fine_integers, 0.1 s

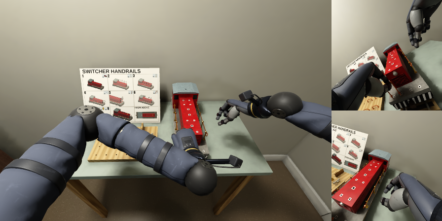R 535 -231 977, 4 42 -90, 100 0 5, 4, tips 15 32 125, 16 60 125, 6 43 74, -10 40 66, -21 39 59. L 454 -86 935, 45 -2 -89, -89 -13 -45, 0, tips 15 -42 124, 17 -50 125, 6 -44 66, -10 -42 59, -22 -41 54. Base. Camera 135 -2 1377, 76 -2 -65, -2 -100 0
53502,-23081,97694,-19873,-20087,-4933,439,1537,3245,12485,1580,6035,12544,649,4332,7421,-959,3976,6644,-2098,3939,5937,45398,-8648,93537,-20981,18523,-5165,0,1526,-4220,12394,1689,-4989,12492,643,-4375,6635,-1034,-4158,5917,-2175,-4087,5357,0,0,0

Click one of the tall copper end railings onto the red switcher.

53499,-23075,97695,-19875,-20088,-4931,437,1546,3225,12411,1533,6000,12534,644,4353,7367,-963,3975,6651,-2082,3941,5945,45554,-8656,93536,-20884,18584,-5094,17,1532,-4568,12271,1780,-4505,12321,639,-4374,6690,-1051,-4174,5903,-2129,-4037,5391,0,3,-1
